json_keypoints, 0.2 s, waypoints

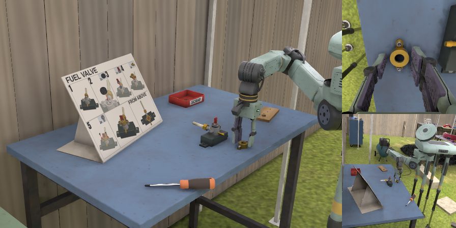R 459 199 30, 0 0 -100, 99 13 0, 43. Base. Camera -384 1311 631, 70 -63 -35, -66 -75 3
{"arm": {"points": [459.6, 198.9, 149.9, 427.7, 195.1, 30.0, 490.5, 203.4, 29.8]}, "base": [0.0, 0.0, 0.000]}

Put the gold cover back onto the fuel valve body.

{"arm": {"points": [459.0, 199.8, 144.6, 427.8, 195.9, 24.5, 490.7, 204.4, 24.7]}, "base": [-0.2, 0.2, 0.000]}
